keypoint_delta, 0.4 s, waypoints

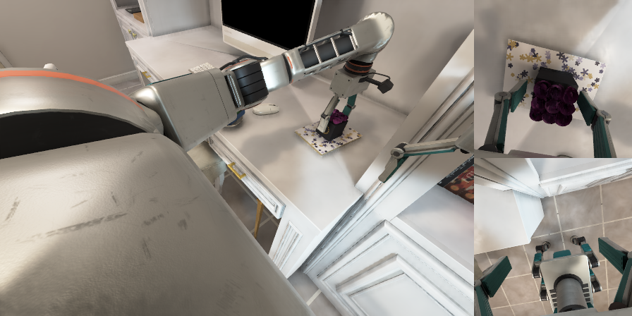R 301 284 147, 0 100 0, 59 0 -81, 144. L 327 428 551, 0 100 0, -87 0 -49, 91. Camera 490, 0 74 67, 100 0 0

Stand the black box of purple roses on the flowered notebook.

R500500500497500504502500497 L500469499496500498503500502
